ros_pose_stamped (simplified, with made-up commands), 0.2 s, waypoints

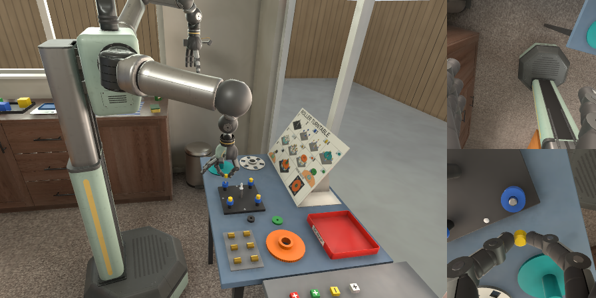R 433 -208 65, 1 0 -100, -87 50 -1, 11, tips 0 -17 145, 23 98 132, 0 12 146, -23 99 132. L 420 270 415, 0 0 -100, 0 -100 0, 126, tips 0 76 145, 23 -74 147, 0 -74 147, -23 -74 147. Base. Camera 91 -1064 696, 31 82 -48, 94 -34 4
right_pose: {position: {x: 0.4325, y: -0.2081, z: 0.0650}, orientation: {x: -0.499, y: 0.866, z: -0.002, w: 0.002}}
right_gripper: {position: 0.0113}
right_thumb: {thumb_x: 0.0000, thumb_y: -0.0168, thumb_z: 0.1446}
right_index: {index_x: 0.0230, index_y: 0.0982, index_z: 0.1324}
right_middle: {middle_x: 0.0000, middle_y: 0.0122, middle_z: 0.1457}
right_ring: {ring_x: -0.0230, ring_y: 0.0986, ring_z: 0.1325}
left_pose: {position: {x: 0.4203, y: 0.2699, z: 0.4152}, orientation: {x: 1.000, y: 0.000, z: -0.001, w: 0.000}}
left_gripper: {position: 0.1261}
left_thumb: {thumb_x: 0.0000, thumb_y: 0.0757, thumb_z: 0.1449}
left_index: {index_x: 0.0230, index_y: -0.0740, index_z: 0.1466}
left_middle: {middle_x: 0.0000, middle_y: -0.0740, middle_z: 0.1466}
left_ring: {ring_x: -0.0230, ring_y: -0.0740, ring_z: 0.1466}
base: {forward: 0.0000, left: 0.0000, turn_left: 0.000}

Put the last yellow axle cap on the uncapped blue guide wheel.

right_pose: {position: {x: 0.4193, y: -0.2363, z: 0.0799}, orientation: {x: -0.499, y: 0.866, z: -0.001, w: 0.000}}
right_gripper: {position: 0.0000}
right_thumb: {thumb_x: 0.0000, thumb_y: -0.0107, thumb_z: 0.1422}
right_index: {index_x: 0.0230, index_y: 0.0923, index_z: 0.1373}
right_middle: {middle_x: 0.0000, middle_y: 0.0032, middle_z: 0.1421}
right_ring: {ring_x: -0.0230, ring_y: 0.0928, ring_z: 0.1373}
left_pose: {position: {x: 0.4202, y: 0.2692, z: 0.4154}, orientation: {x: 1.000, y: 0.000, z: -0.001, w: 0.000}}
base: {forward: -0.0002, left: 0.0000, turn_left: 0.000}
